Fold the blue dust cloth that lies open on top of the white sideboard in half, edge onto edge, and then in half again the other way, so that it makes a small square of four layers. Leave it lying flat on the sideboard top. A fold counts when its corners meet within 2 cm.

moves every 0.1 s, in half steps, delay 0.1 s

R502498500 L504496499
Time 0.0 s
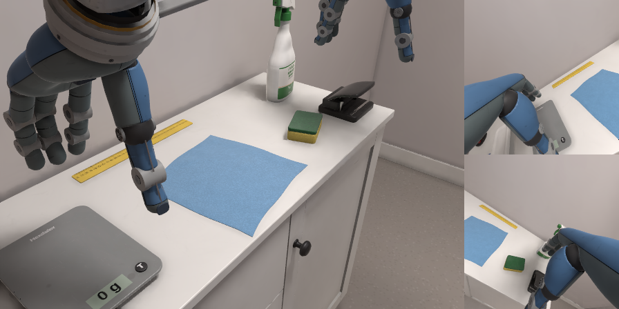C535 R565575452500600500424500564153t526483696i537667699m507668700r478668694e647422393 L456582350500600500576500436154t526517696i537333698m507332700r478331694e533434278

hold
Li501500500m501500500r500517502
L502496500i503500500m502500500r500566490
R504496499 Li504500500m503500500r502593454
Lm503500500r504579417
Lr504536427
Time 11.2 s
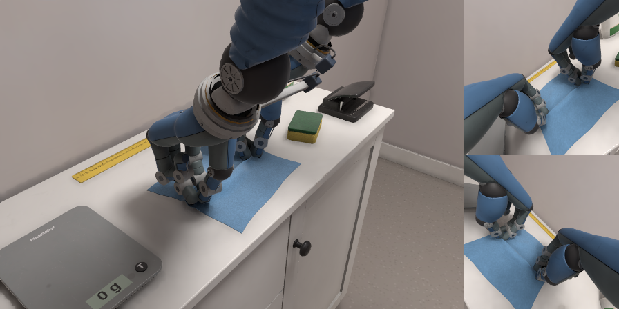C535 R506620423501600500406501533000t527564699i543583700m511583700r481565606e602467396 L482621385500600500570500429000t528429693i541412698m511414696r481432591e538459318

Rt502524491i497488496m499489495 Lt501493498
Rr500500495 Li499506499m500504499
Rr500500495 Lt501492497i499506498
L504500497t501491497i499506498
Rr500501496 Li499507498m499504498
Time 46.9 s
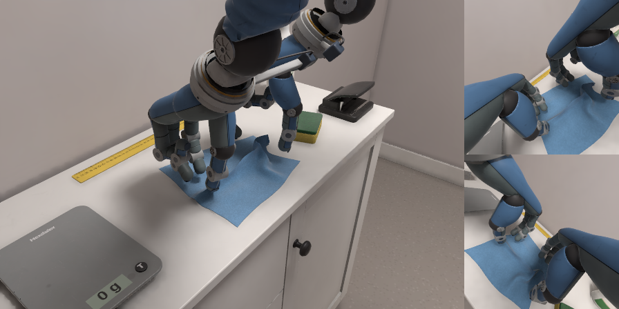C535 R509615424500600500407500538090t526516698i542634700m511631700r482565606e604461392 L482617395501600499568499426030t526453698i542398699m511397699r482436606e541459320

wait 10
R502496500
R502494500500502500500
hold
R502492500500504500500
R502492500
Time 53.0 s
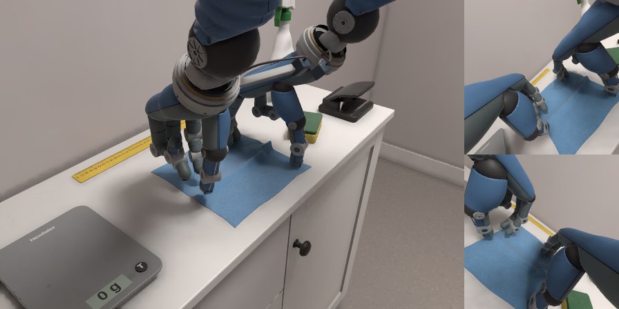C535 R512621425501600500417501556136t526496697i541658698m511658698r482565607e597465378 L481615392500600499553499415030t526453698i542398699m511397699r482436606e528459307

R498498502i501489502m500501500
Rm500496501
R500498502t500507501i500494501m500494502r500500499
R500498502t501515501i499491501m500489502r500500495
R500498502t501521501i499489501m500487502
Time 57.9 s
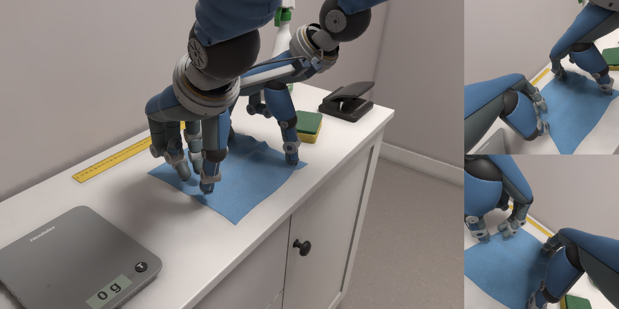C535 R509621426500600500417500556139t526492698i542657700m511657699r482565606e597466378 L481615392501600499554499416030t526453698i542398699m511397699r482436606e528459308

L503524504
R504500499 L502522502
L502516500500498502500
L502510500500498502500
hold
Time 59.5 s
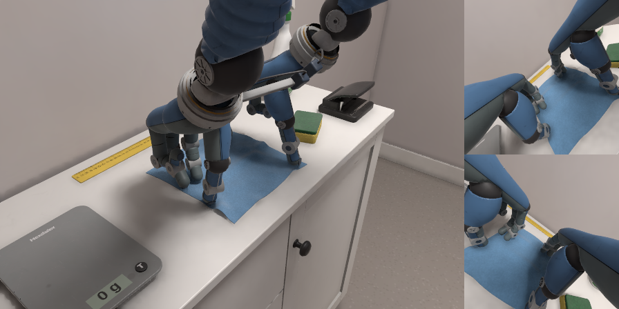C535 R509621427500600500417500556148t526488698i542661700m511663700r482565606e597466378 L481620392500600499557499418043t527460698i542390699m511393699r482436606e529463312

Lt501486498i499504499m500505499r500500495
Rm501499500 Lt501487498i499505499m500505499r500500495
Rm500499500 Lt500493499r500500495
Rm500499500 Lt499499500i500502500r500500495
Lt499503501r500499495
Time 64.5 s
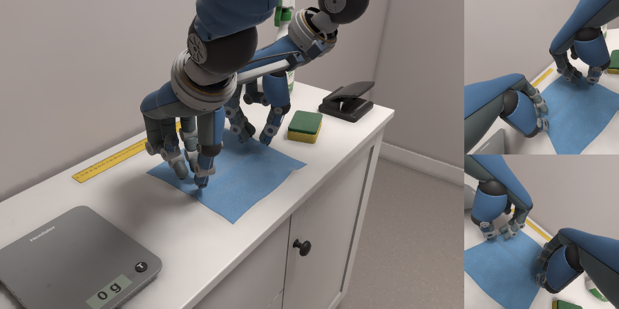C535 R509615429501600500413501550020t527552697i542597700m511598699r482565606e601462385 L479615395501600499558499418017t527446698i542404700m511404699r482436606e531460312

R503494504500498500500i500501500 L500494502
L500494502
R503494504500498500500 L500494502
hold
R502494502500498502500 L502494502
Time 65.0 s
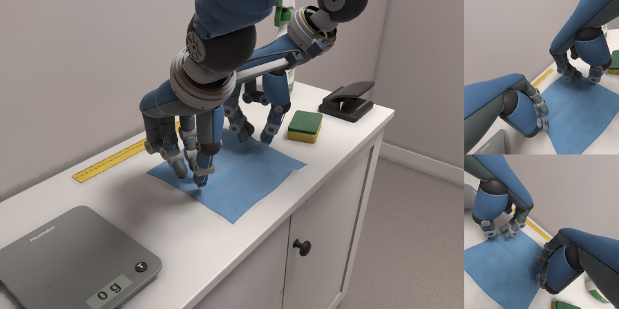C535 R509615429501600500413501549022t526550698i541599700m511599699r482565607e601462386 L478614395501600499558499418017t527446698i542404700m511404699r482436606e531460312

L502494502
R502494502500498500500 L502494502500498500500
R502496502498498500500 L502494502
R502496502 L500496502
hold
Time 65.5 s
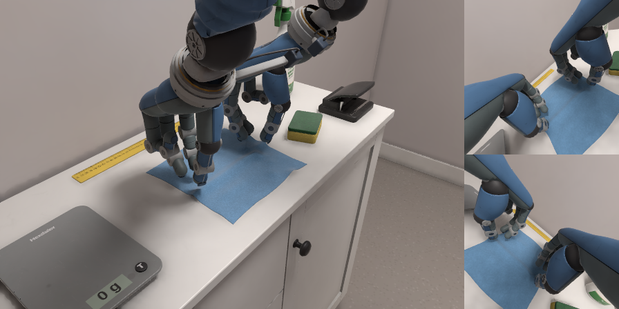C535 R508614429501600500412501548022t526550698i541599700m511599699r482565607e602462387 L478614395501600499558499419017t527446698i542404700m511404699r482436606e531460312

L502496502
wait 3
L502496500
hold
hold
R502502502t500501500i500499500m500499500 L504502499
R503510504t501508499i500496499m500497499r500500497 L504510501
R503520504t500502500i500499500m500499500r500500499 L504520501
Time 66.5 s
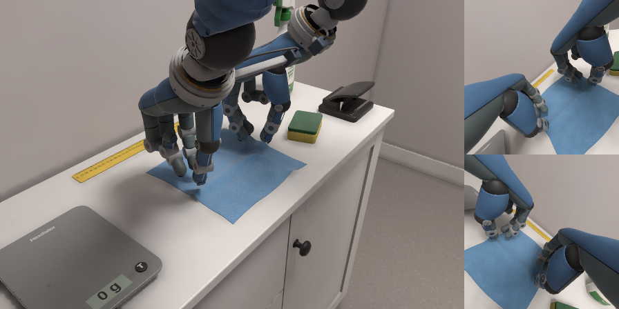C535 R508614429501600499412501548022t526550698i541599700m511599699r482565607e602462388 L478614396501600499559499419017t527446698i542404700m511404699r482436606e532460312

R503528504t501508498i500496499m500496499r500500497 L504528501
R503528504t499499501i500500501m500499501r500500502 L504528501
R502526502t500504499i500498499m500498499r500500499 L504524499
R502516502t499497502i500501501m500501501r500500502 L504516499
R504512499 L504512499
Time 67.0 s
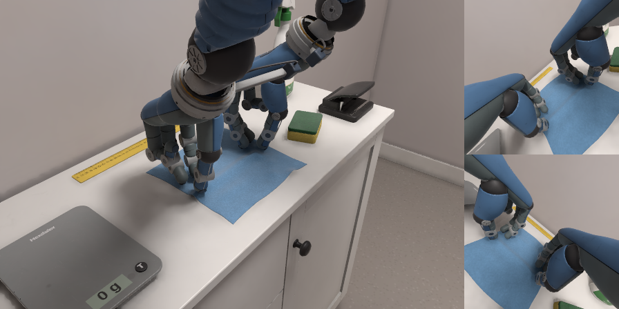C535 R508620430501600499412501548013t527556697i541595700m511596699r482565606e600466390 L478619396501600499559499419017t527446698i542404700m511404699r482436606e530463314

Rt500497501m500501501
Rt500498500
hold
Lt500499500
Ri501501500 L504504497
R504504497 Li501499500
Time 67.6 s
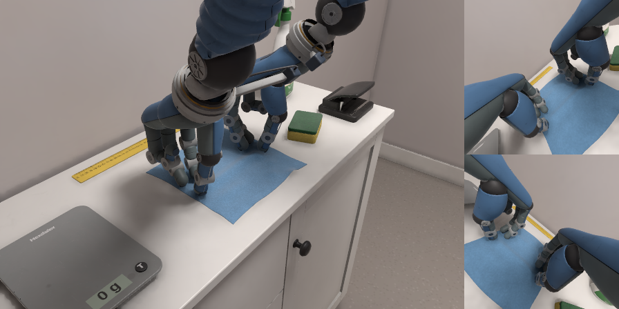C535 R508621430500600499412501548015t527554698i542595700m511596699r482565606e600467391 L478620396501600499559499419016t527446698i541405700m511404699r482436606e530465314

Rt500503500i500496500m500496500 Lt500494500i501504500m500504500
Rt500504500i500495500m500495500 Li500505500
Rt500505500i500495500m500495500 Lt500494500m500505500
Rt500504500i500494500m500495500 Lt500494499i500505500m500505500
R506504497t500504500i500494500m500495500 Lt500494499i500505500m500505500
Rt500505500i500494500m500495500 Lt500494500i500505500m500505500
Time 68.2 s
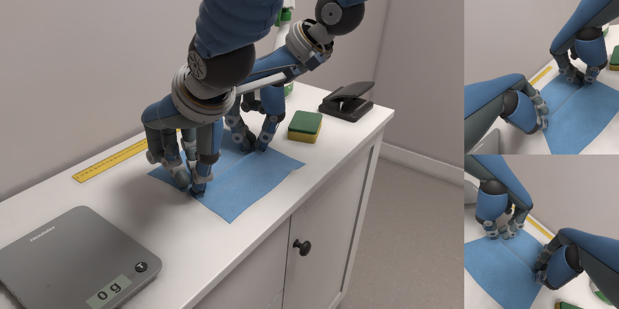C535 R508621431500600499412501548004t527559698i542589700m511589700r482565606e600467391 L478620396501600499559499419003t526440698i542411700m511411699r482436606e530465314

Rt500504500i500493499m500495500 Lt500496500i500505500m500505500
Rt500505500i499493499m500495500 Lt500496500i500505500m500505500
Rt500505500m500495500 Lt500494500i500506500m500505500
Rt500505500 Lt500498499i499502499m500501499
Rt500506500i500498500m500499500 Lt501489497i498506498m499506498r500500498
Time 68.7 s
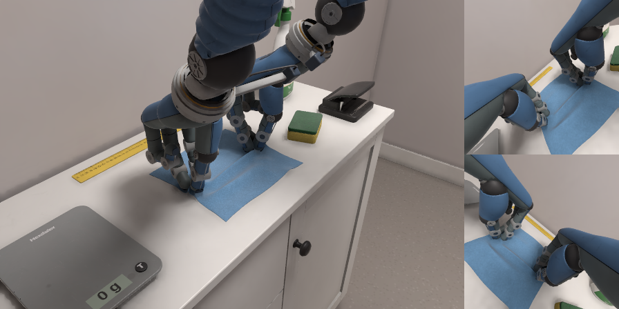C535 R508621430500600499412501548000t527564698i542582700m511583700r482565606e600467391 L478620396501600500559499419000t527436699i542417701m511416700r482436606e530465314

Rt500509497i499495499m500495498r500500499 Lt501481493i497510496m499510495r500500495
Rt501518494i498491497m499490496r500500495 Lt502475491i498509496m499513494
Rt502524491i497487495m498487494 Lr500500495
Rr500500495 Lr500500495
Ri497490496r500500495
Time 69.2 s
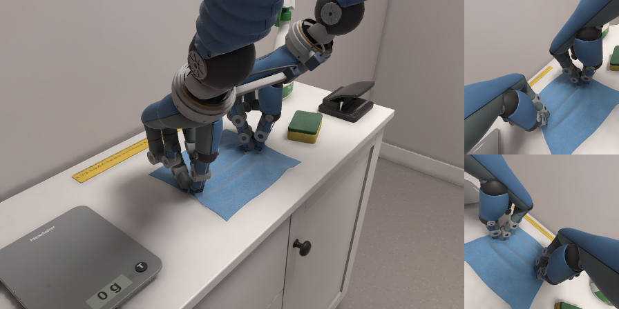C535 R508621430501600499412501548000t527567698i542579700m510581700r482565602e600467390 L478620396501600499559499419000t526436699i541423699m512417700r482435600e530465315

Lr500499496
Rr500501496 Lr500499496
Rr500501496 Lr500499496
Rr500501496 Lr500499496
Rr500501496 Lr500498497
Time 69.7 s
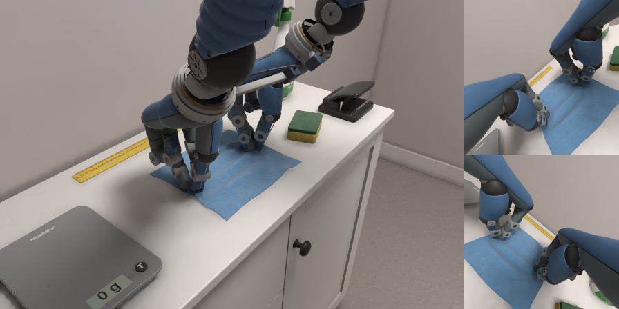C535 R508621430501600499412501547000t526568698i542580700m510579699r482566595e600467391 L478620396501600499559499419000t526436699i541423699m512417700r482434593e530465315

Rr500501497
Rr500502497 Lr499498498
hold
Rr500502499
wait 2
R506496499t502518493i498495498m500494496r500500501 L504496497t502479492i499503498m499509495r500500501
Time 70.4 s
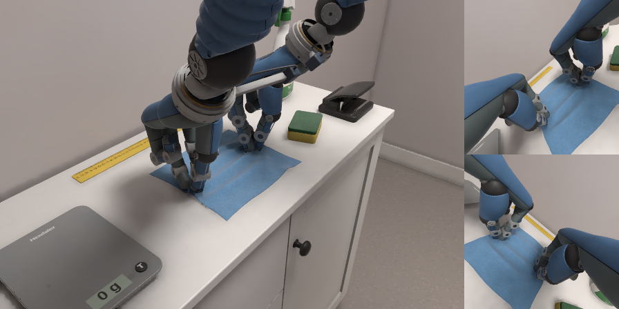C535 R508621430501600499412501547000t526568698i542580700m510579699r481569590e600467391 L478620396501600499559499419000t526436699i541423699m512417700r481431590e530465315

R506490499t501501497i500505500m501507498r500497507 L504490497t501495497i501492500m499496498r501502507
R506484499t501491500i500516501m502525504r500496511 L504484497t500512499i501481502m499484499r501504511
R504480499t501481501i500521501m501518501r500498509 L504478497t501515500i502479499m499479500r500502509
R504482497t500477501i500520501m500518500r500499509 Lt500522501i500479500m500481501r500501509
Rt499484500i499512499m500507498r500499506 Lt500513501m500491501r500501507
Rt499492500i499504499 Lm500498500
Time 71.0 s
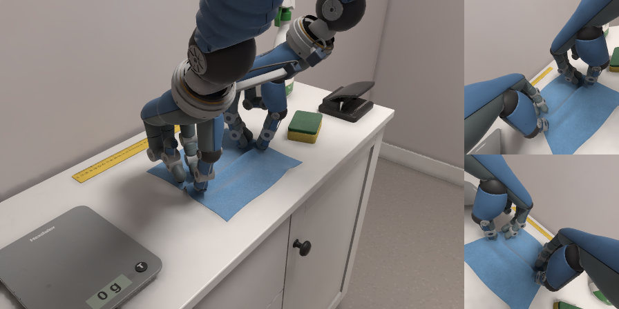C535 R508619430501600499412501548023t527552698i543601701m511600700r482565602e601465390 L478618396501600499559499419025t527450698i543401699m511396699r481435602e531463314

Rr500500502 Lt500501500r500500502
R502496502
hold
hold
hold
hold
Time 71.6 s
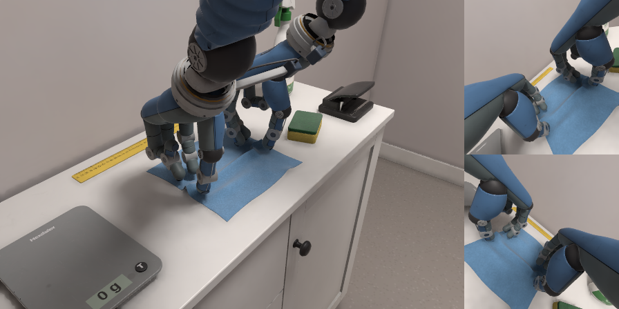C535 R508618430501600499412501548035t527544698i542605700m511605699r482565607e601465390 L478618396501600499559499419036t526456698i542395700m511394699r481435607e531462314

R503500504 L496498501
R503502508 L492502503
R503508508 L492506503
R503510506 L496510501
R504514501 L500512500
R504512499 L502512500
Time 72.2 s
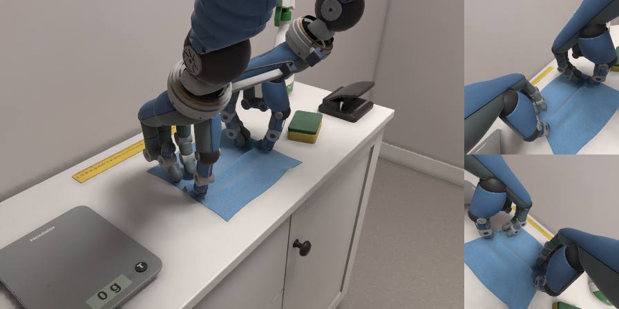C535 R508620431501600499412501548035t527544698i542605700m511605699r482565607e601466391 L477620396501600499558498419036t526456698i542395700m511394699r481435607e530464314

R504508499 L502508500
hold
hold
R504504499t500505500i500495500m500496500 Lt500496500i500504500m500503500
Ri500494500m500495500 Lt500495500m500504500
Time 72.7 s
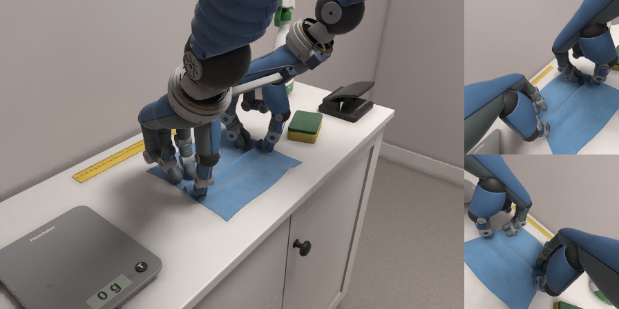C535 R508621431501600499412501548035t527544698i542605700m511605699r482565607e600467392 L477620396501600499559499419035t526456698i542395700m511394699r481435607e529465314

Rt500505500i500493499 Lt500495500i500505500m500504500
Rt500504500i500493499m500495500 Lt500495500i500505500m500504500
Rt500504500i500494500m500495500 Lt500496500m500504500
Rt500504500 Lt500496500i500505500m500504500
Rt500505500i500495500m500495500 Lt500495500i500505500m500504500
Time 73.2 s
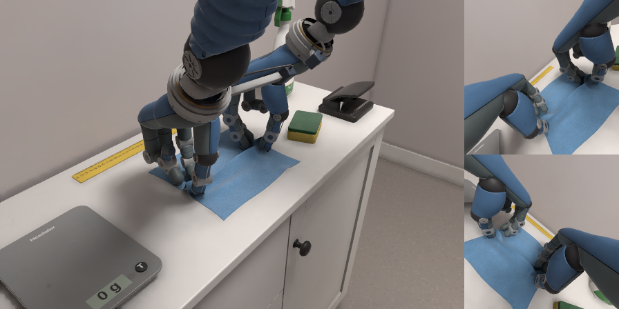C535 R508621431501600499412501548020t527550698i542595700m511597699r482565607e600467392 L477620396501600499559499419022t526449698i542402700m511401699r481435607e529465314

Rt500505500i500494500m500495500 Lt500495500i500505500m500504500
Rt500505500i500494500m500495500 Lt500495500i500505500m500504500
Rt500505500i500494500m500495500 Lt500495500i500505500m500504500
Rt500505500i500494500m500495500 Lt500495500i500505500m500504500
Rt500505500i500493499m500495500 Lt500494500i500506500m500504500
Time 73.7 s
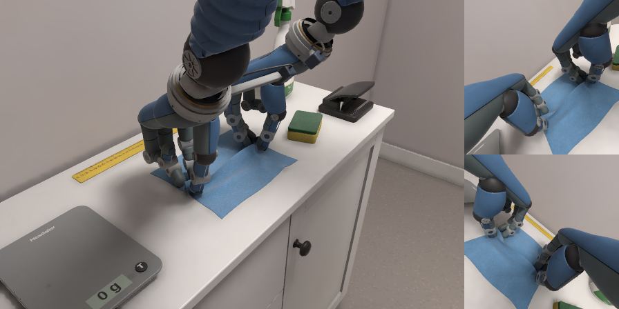C535 R508621432501600499412501548006t527557698i542588700m511590699r482565607e600467392 L477620396501600499559498419009t526443698i542410700m511407699r481435607e529465314

Rt500506500i500493499m500495500 Lt500494500i500506500m500504501
Rt500506500m500495500 Lt500494499i500506499m500504500
Rt500500499m500495500 Lt501494499i500506499m500505500
Rt500506498i499497499m499498499 Lt501494500m500506500
Rt501515496i498493498m499494497r500500496 Lt501499500i499504500
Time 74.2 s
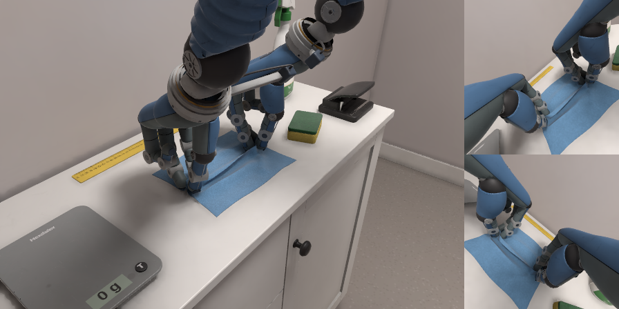C535 R508621432501600499412501548000t526559699i543582700m512583700r482565607e600467392 L477620396501600499559499419000t526438698i543417700m511414700r481435607e529465314

Rt502523493i497490496m499492495r500500495 Li499501499m500506499
Rt503525492i496488496m499490495r500500495 Lt501489497i498506498m500505498r500500498
Rr500500495 Lt502480494i497509497m499507496r500500495
Rr500500495 Lt503473491i497513496m499510494
Ri497488495r500501495 Lr500500495
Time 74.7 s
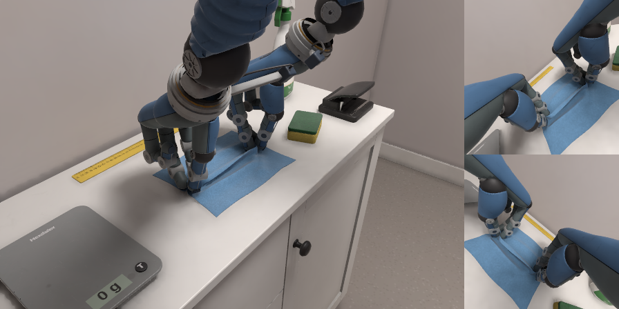C535 R508621431501600499412501548000t526561698i542581700m511583699r482565600e600467392 L477620396501600499559499419000t526437699i542418701m511416700r481435603e529465314

Rr500501496 Lr500500495
Rr500501496
Rr500501496 Lr500499496
Rr500501496 Lr500499496
Rr500502497 Lr500499496
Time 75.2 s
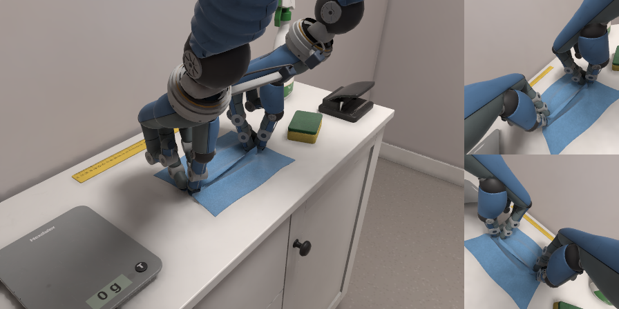C535 R508621431501600499412501548000t526562698i542582700m511583699r482567593e600467392 L477620396501600499559499419000t526437699i543418700m511416700r481435596e529465314

Lr500499496
Rr500502499 Lr500499497
Lr500498497
Lr500498498
hold
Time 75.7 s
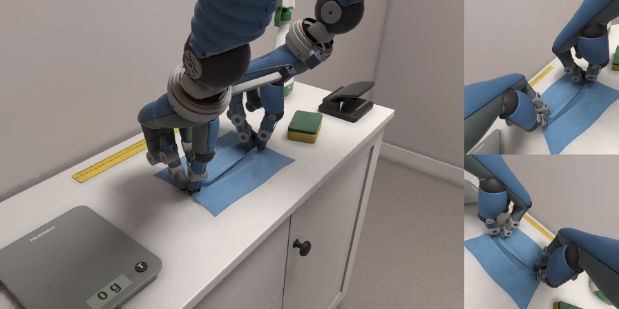C535 R508621431501600499412501548000t526562698i542582700m511583699r481569590e600467392 L477620396501600499559499419000t526437699i543418700m511416700r481433591e529465314

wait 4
R504498499 L504498497
R506492497 L504490497
R506480497 L505478495
R507466495502500502500 L507466495502500502500
R511454492 L509454493
R513446490 L513448490
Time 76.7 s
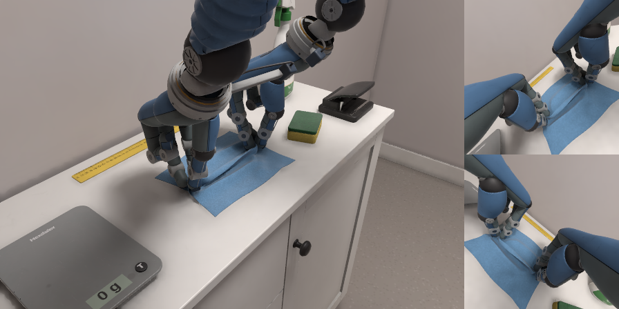C535 R509619431501600499412501548000t526562698i542582700m511583699r481569590e601465391 L477618396501600499559499419000t526437699i543419700m511416700r481431590e530463313

R515446490 L515446488
R515452488 L517450488
R513466492 L513464490
R509480495
hold
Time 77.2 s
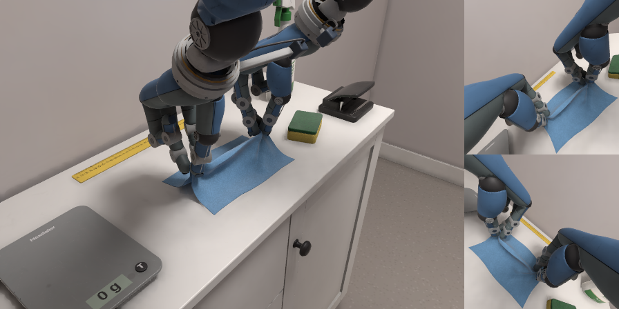C535 R511609429500600500412500548000t526562698i542582700m511583699r481569590e604457387 L479609394500600501559501419000t526437699i543419700m511416700r481431590e533455310

hold
R502496500
hold
R504494497 L506494499
R511490492 L513490492
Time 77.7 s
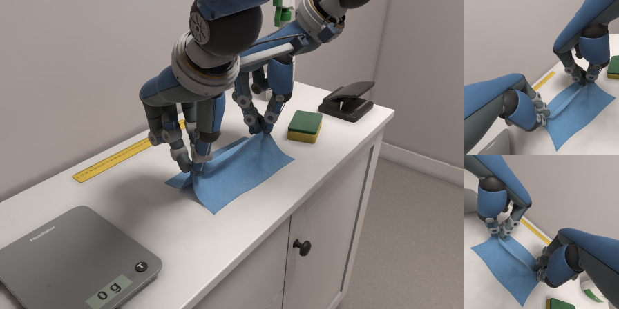C535 R511609429500600500412500548000t526562698i542582700m511583699r481569590e605457387 L479609394500600500559500419000t526437699i543419700m511416700r481431590e533455310

R522484483 L522484483
R536472471 L536474469
R551462459 L549462457
R558452450 L558452452
R562446447 L560446450498502500500
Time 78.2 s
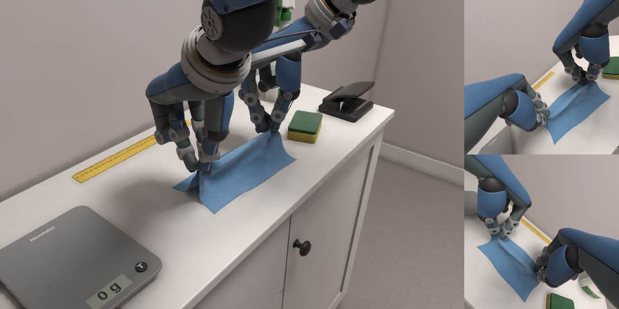C535 R515606425500600500412500548000t526562698i542582700m511583699r481569590e608452385 L483605390500600501559500419000t526437699i543419700m511416700r481431590e536450307

R558444450 L558444450
R553446457 L552444455
R542454464 L542452464
R531464474 L531462474
R520476485 L518476485
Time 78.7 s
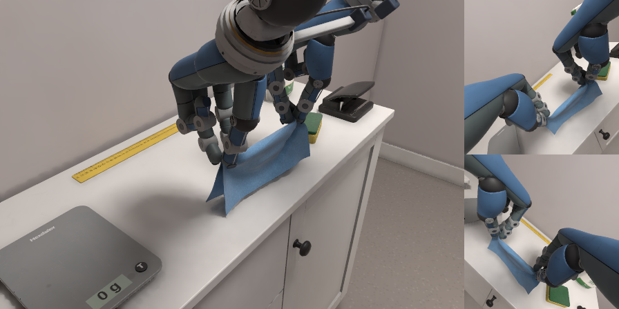C535 R526595416499600501412499548000t526562698i542582700m511583699r481569590e615440377 L494595381499600501558501419000t526437699i543419700m511416700r481431590e545438301

hold
R506494497 L506494497
hold
hold
hold
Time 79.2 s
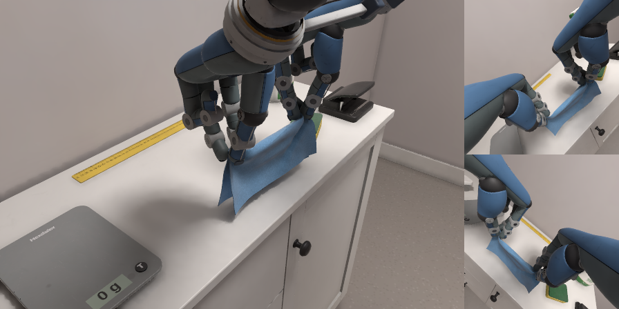C535 R528593414500600500412500548000t526562698i542582700m511583699r481569590e618437375 L496593379500600500558500419000t526437699i543419700m511416700r481431590e546435299

hold
hold
hold
hold
hold
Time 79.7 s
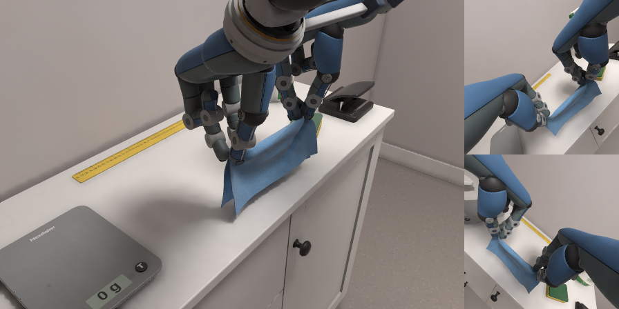C535 R528593414500600500412500548000t526562698i542582700m511583699r481569590e618437375 L496592379500600500558500419000t526437699i543419700m511416700r481431590e546435299

hold
hold
hold
hold
hold
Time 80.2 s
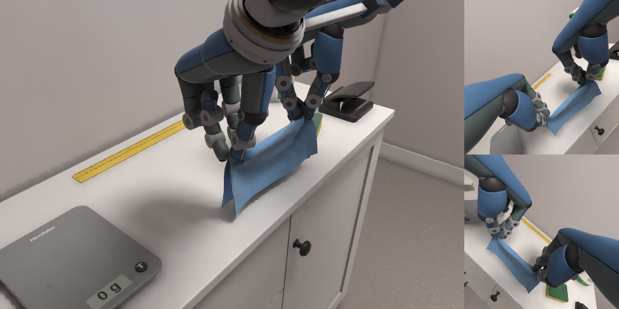C535 R528593414500600500412500548000t526562698i542582700m511583699r481569590e618437375 L496592379500600500558500419000t526437699i543419700m511416700r481431590e546435299

hold
hold
R497502504500500498500 L497502504498500498500
R491508509497500496500 L491510509496500497500
R480520519495500491500 L482520518491500495500
R471528526492500487500 L473530528489500491500
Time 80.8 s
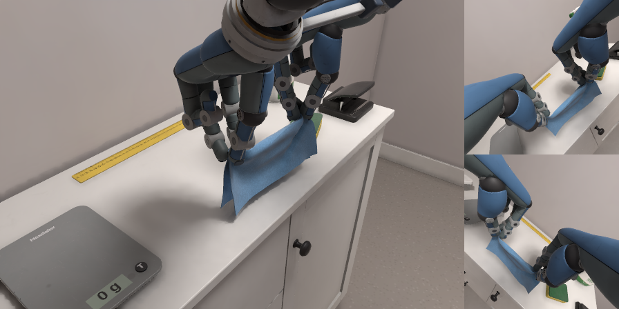C535 R528593414501600500412501548000t526562698i542582700m511583699r481569590e617438376 L496593379501600499558499419000t526437699i543419700m511416700r481431590e546436300

R461536538489500481500 L463536539485500490500
R453542543489500479500e437584529 L453540545480500487500
R446546548487500476500e431600529 L448544551476500485500
R444548548487500476500e431614539 L447546554476500483500
R442548548486500474500e435628559 L447548554476500483500
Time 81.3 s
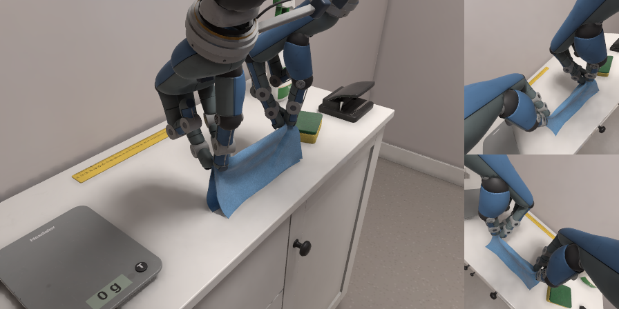C535 R520601421515598491413518547000t526562698i542582700m511583699r481569590e608450381 L488601386510599486557483420000t526436699i543419700m511416700r481431590e539447308

R444550548486500474500e446640578 L447550554476498485500
R448552549489500475500e453652589 L450550551476498487500
R452550549489500479500e461662584 L454550548478500489500
R461546543492500485500e466656565 L461544541485500490500
R469538536494500489500e474648550 L466538533489500493500
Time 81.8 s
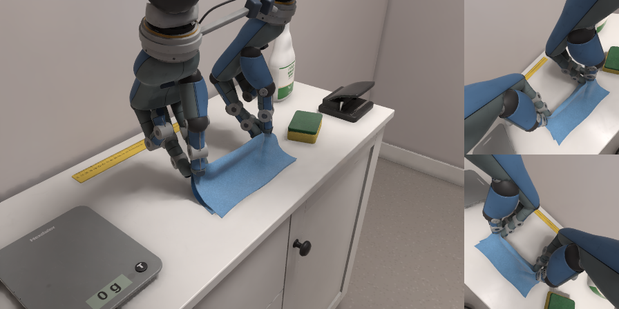C535 R509611430536591481419541543000t526562698i542582700m511583699r481569590e597475394 L478611395523592468553460425000t526436699i543418700m511416700r481431590e532471321

R477528525497500494500 L475528524494500497500
R484518518499500496500 L484518514496500499500
L493510509
R499504504
hold
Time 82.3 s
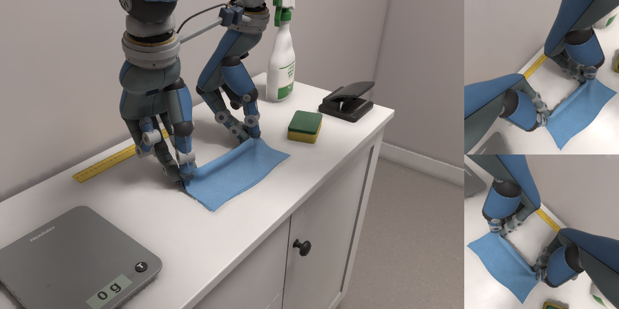C535 R504617435542588478422548541000t526562698i542582700m511583699r481569590e594494400 L473617400528588462551452428000t526436699i543418700m511416700r481431590e528489325

L502498498
hold
hold
hold
Rt503523492i497488495 Lt503476491i496511495
Rt502512495i498497498m500499497r500498504 Lt502487495i498499499m499502497r500501503
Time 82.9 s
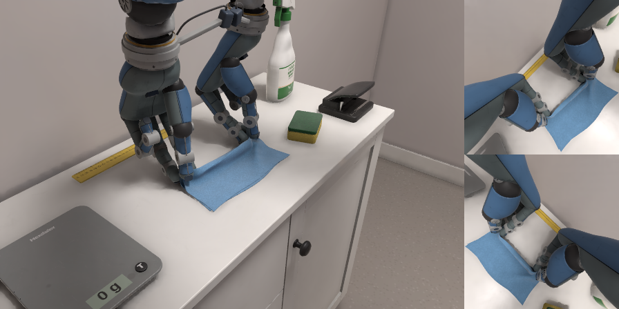C535 R504618435542588478422547542000t526562698i542582700m511583699r481569590e594495400 L472618400528588462551453428000t526436699i543418700m511416700r481431590e528489325

Rt501493499i500514500m500515500r500496510 Lt501508499i500486500m500486499r500502508
Rt500478500i500521501m500519500r500498510 Lt501519499i500478500m500479500r500505512
Rt501475501i500525500m500519500r500499509 Lt501525501i499480500m500481500r500503511
Rt500483501i499518500m500514501r500499508 Lt500519501i499485499m500486501r500501509
Rt500495500i499509499 Li499493499
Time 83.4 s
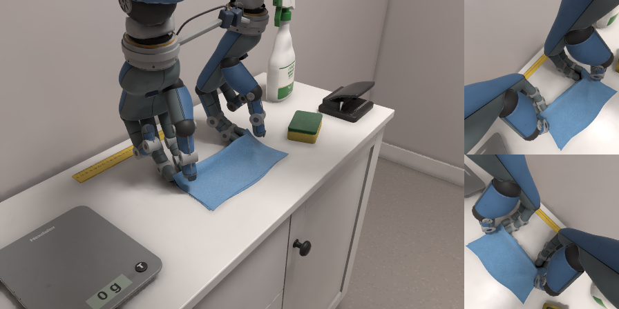C535 R504618435542588478422547542035t526542698i542603700m511604699r482566602e594495400 L472618400527588462551453428033t527455698i542396700m511395699r481436603e528489325

Ri500506500 Lt500503500i500494500
Rm500501500
Ri501504501
Ri501504501 Li501496501
R504496499 L502496500
R500496502i501505501 L498496502
R497494504 L495494507
R493492507 L493492509
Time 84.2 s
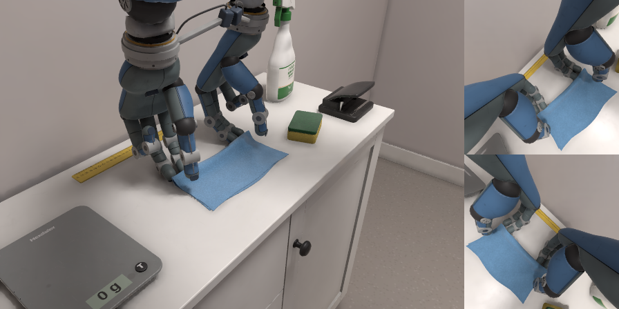C535 R504618436542588478422547542043t526540698i542609699m511609700r482565607e594495400 L472617400527588462551453428044t527460698i542391700m511391700r481435607e528489325

R491488509500502502500i500504501 L489488510502500502500
R491484511503502506500 L489484511504500503500i500497500
R493478511505500509500 L489478510507500507500
R495472509508500513500i500498500 L493470507511500511500i500502500
R501466506508500515500i500497499 L500460500516500512500
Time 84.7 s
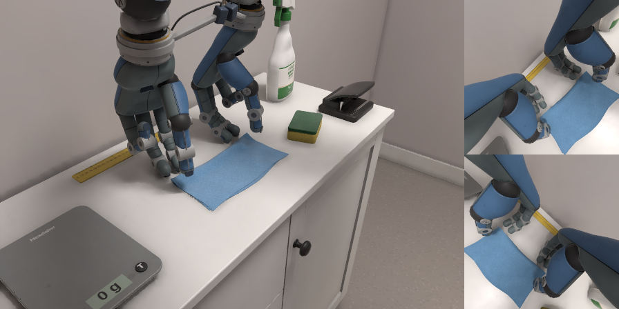C535 R501616438540589479422545543045t526540698i542613700m511609700r482565607e594496401 L469616403526589464552455427046t527460698i542388700m511391700r481435607e527491325

R508464503508500515500 L507454493520500513500
R518458502508500517500 L512450486524502517500
R527452503511500521500 L518454483526508517500
R533450506511498523500 L522466483524520511500
R539454505511496521500 L524478487517534506500
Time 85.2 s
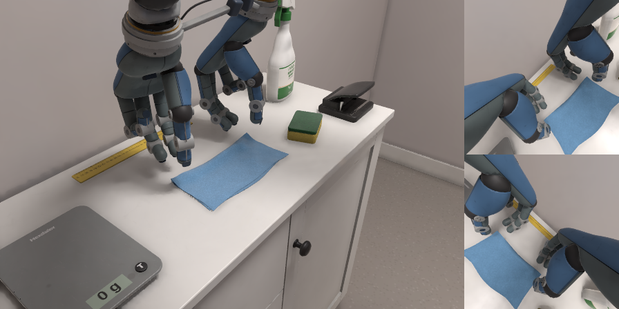C535 R502610439530594484417534545043t526540698i542610699m511609700r482565607e597480398 L469609403516596476555471421044t527460698i542390700m511390700r481435607e530472319

R541462507508490515500 L523490491512542500500
R543470508504486512500 L522496495508546497500
R548472510501482508500 L524498497508548497500
R554472511501482508500 L526496499510548497500
R560472510499482508500 L530494498510548497500
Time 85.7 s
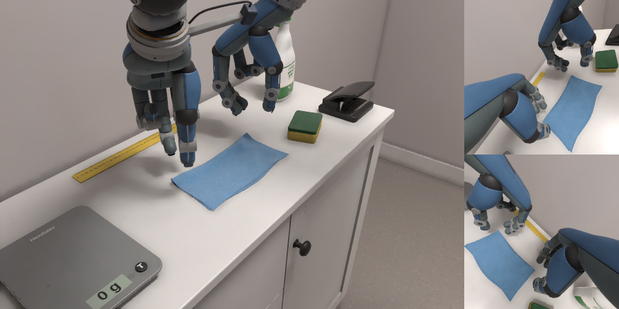C535 R508603441518598492411520540043t526540698i542610699m511609700r482565607e607463401 L473607401508598482532480407044t527460698i542390700m511390700r481435607e521469307

R564474512499482508500 L530496500510546497500
R568476513499480506500 L531496502510546497500
R575480514499480506500 L533496506510546497500
R579480516499480506500 L535498507512548496500
R583482515499482508500 L538496509512548496500
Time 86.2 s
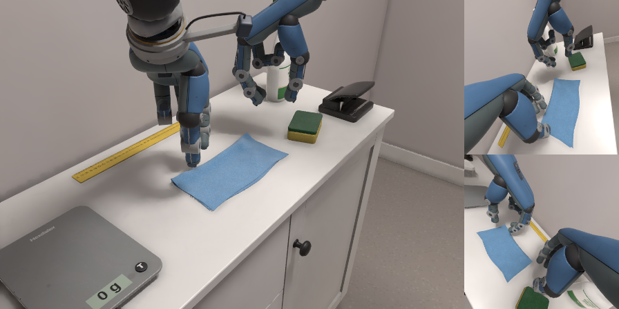C535 R520598444513599496405513528043t526540698i542610699m511609700r482565607e620454412 L479606402502599486500486401044t527460698i542390700m511390700r481435607e511475297

R587482517499482508500 L538498509510546497500
R591484518501482508500 L538498511510546497500
R595486520501480506500 L540498515510546497500
R595488520499482506500 L540498515510544497500
R593492518499482504500 L538498515510540497500
